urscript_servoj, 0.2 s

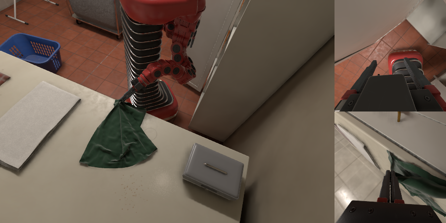R joints 140 9 -29 34 -64 -25 -64, -376 -462 949, -85 -24 -47, 50 -63 -59, 2. L joints -5 4 -34 36 -88 -38 -50, 407 169 697, 0 0 -100, 0 -100 0, 80. Torso joints 568. Camera -451 -1032 1750, 29 45 -84, 92 -38 12
servoj([2.4390, 0.1637, -0.5077, 0.5868, -1.1201, -0.4305, -1.1085]) # right
rq_move(249) # right
servoj([-0.0960, 0.0756, -0.6007, 0.6248, -1.5386, -0.6668, -0.8680]) # left
rq_move(0) # left
set_torso([0.568])

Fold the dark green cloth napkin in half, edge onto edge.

servoj([2.4734, 0.1617, -0.5014, 0.5835, -1.0994, -0.4345, -1.0618]) # right
rq_move(246) # right
servoj([-0.0984, 0.0765, -0.5994, 0.6255, -1.5406, -0.6679, -0.8697]) # left
set_torso([0.567])
